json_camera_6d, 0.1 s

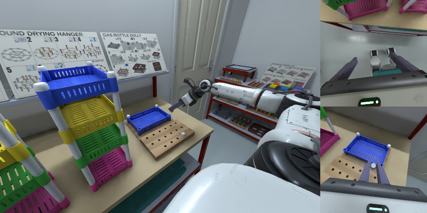R 75 10 737, -58 42 70, 58 -40 71, 22. L -237 281 108, 0 87 50, 63 -39 67, 128. Base. Head -51 30. Camera 530, 0 -87 -50
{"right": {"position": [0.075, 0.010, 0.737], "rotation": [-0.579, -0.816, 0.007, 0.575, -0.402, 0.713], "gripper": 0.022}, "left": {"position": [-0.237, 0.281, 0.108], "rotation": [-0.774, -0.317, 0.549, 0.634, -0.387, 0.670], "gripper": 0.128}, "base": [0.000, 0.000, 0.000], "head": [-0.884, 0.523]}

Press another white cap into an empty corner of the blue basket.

{"right": {"position": [0.067, -0.002, 0.786], "rotation": [-0.512, -0.856, 0.070, 0.690, -0.361, 0.628], "gripper": 0.000}, "left": {"position": [-0.237, 0.281, 0.108], "rotation": [-0.774, -0.316, 0.549, 0.634, -0.387, 0.670], "gripper": 0.128}, "base": [0.000, 0.000, 0.000], "head": [-0.884, 0.523]}
